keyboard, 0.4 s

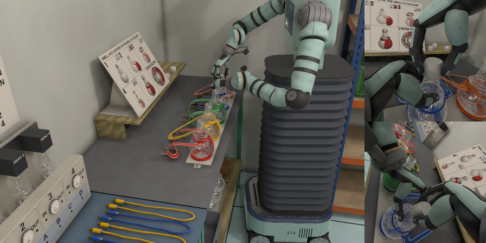R 160 627 1624, 1 100 0, -86 1 -51, 24, tips 12 18 104, 25 53 105, -1 57 105. L 158 676 1622, 7 64 77, 98 9 -17, 35, tips 16 -17 104, 20 -61 105, 5 -69 105. Base. Camera 1596, -2 47 88, 100 5 0

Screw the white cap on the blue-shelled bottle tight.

R> s1 e29 x15 L> s1 x16 thumb 1 -3 -2 index 0 4 -1 middle 0 4 -1
